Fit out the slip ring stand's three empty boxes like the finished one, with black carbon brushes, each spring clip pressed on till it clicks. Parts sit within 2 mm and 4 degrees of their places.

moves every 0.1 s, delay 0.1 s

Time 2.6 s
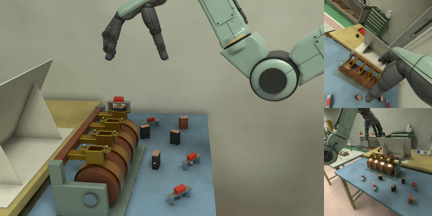C522 R481538429501600499400501508115t519487648i527625649m505626650r484626645e561546409

hold
B505500500
B515500500
B524500500
B525500500
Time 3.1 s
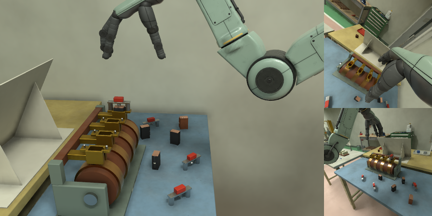C522 R479537429501600499400501508115t519487648i527625649m505626650r484626645e559546409

B517500500
hold
hold
hold
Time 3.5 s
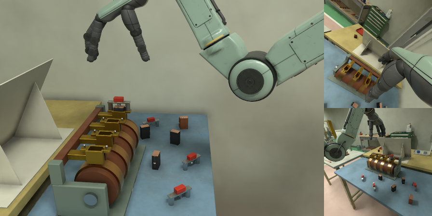C522 R470539430502600499400502508115t519487648i527625649m505626650r484626645e551546409

hold
hold
hold
hold
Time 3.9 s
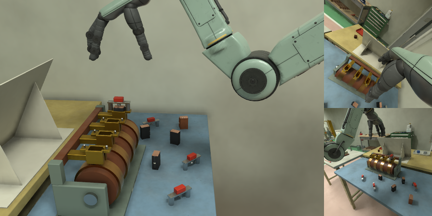C522 R470538430501600499400501508115t519487648i527625649m505626650r484626645e551546409

hold
hold
hold
hold
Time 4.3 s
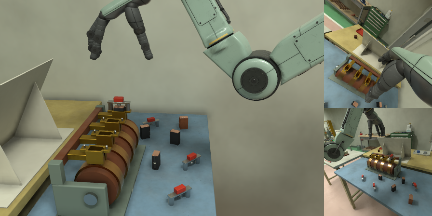C522 R471538430501600499400501508115t519487648i527625649m505626650r484626645e551546409

Ri501500500m501500500r500488501
Ri502500500m502500500r500451492
Ri503500500m502500500r502429465
Rm502500500r503439437
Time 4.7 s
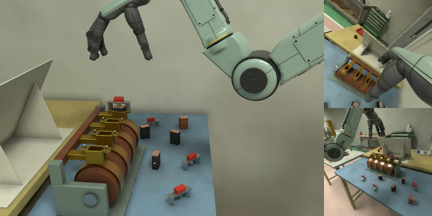C522 R471538430501600499400501508115t519487648i528625649m506626650r484609646e551546409

Rr503470444
hold
Rr500500491
Ri500499500
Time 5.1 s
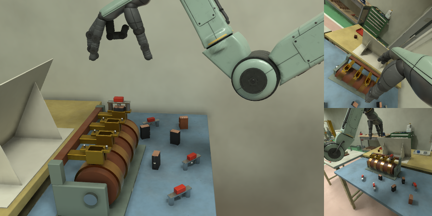C522 R471538430501600499400501508115t519487647i530625649m508626650r486548582e551546409

R502502501t500504501i500494501m500496500
R504504503t500507501i500491501m500493500r500500499
R507507504500501500500t500510501i500489500m500490500
R509510506500502500500t500510500i500489500m500489500
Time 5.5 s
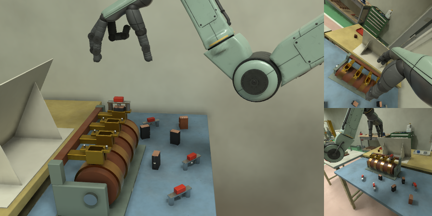C522 R472539431501600499400501508108t520492649i530617650m508621650r486548580e552546410

R511514508500502500500t500510500i500489500m500489500
R514517509500502500500t500511500i501490500m500489500
R515518510500502500500t500511500i500489500m500489500
R515519509500502500500t500512500i500489500m500489500
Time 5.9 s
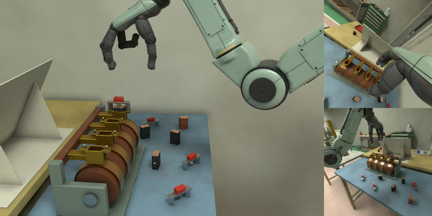C522 R476545434501600499401501511084t520503649i530605650m508609650r486548580e558551410

R514520509500502500500t500511500i500489500m500489500
R513520509500502500500t500510500i500489500m500489500
R512519508500502500500t500510500i500489500m500489500
R512520507t500509500i500495500m500489500
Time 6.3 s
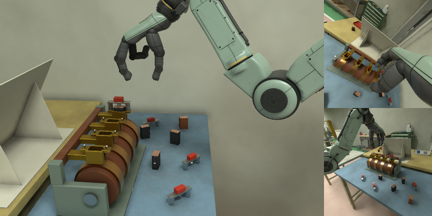C522 R483554438501600499401501515054t520518649i531590650m508593650r486548580e565557409

R511520507500501499500t500509500i500496500m500495500
R509521506500502499500t500503500m500496500
R508521505500502500500t500503500
R507521505i500498500m500497500
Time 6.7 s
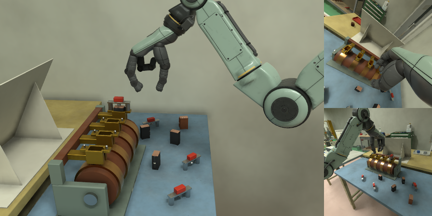C522 R487562441501600499401502517039t520527649i531585650m508585650r486548580e571562408

R506521504500501500500t500506499i500496499m500496499r500500498
R504521503t500501500i500499500m500499500r500500501
R503522502501501500500i500501500m500501500r500500501
R503523502r500500501
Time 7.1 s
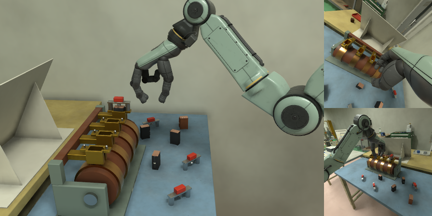C522 R490573443501600499402502518033t520530648i531582650m508582650r486548579e577566406

R503523502500501500500
R503522502
R502523502500501500500
R502523502
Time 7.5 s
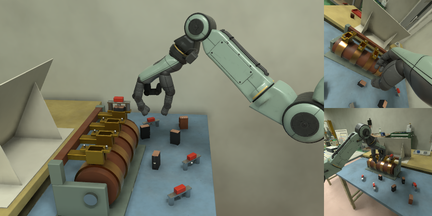C522 R491583444501600499402502519036t520529649i531584650m508584650r486548580e582569403

R502524501500501500500
R502524501
R502525501
R501525501501501501500
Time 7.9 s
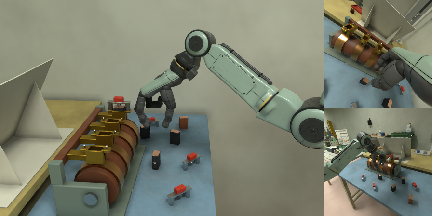C522 R492592445502600498402502521036t520529649i531584650m508584650r486548580e586571400

R500523500
R500520499
R500514500500500500500
R501511500
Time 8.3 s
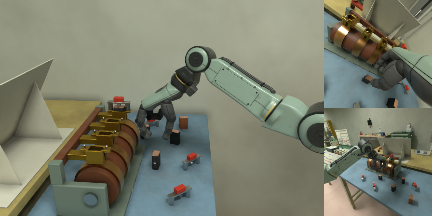C522 R492604445501600499402501521036t520529649i531584650m508584650r486548580e590573398

R501507501
hold
hold
hold
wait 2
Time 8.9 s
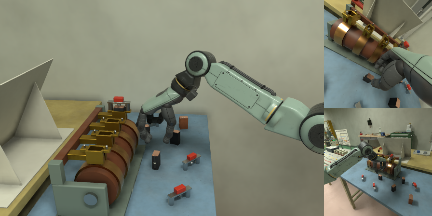C522 R492606445501600499402501521036t520529649i531584650m508584650r486548580e590574398

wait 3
R499501499t500504500i500497500m500497500
R499503499t500505499i500498499m500498499
R499506500t500502500i500499500m500499500
R499508500t500501500i500499500m500499500
R499510500t500507499i500497500m500497500r500500498
